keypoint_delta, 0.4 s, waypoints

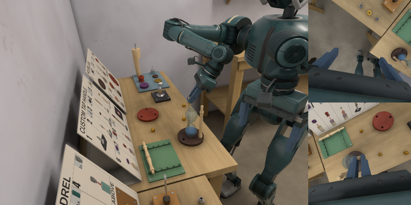R 120 430 720, -53 85 -1, -2 1 100, 8. L 248 343 392, 0 100 0, -57 0 82, 110. Base. Camera 1423, -4 52 85, 100 7 0

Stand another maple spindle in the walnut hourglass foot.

R500509500500499508500499492 L500500500 B500500500
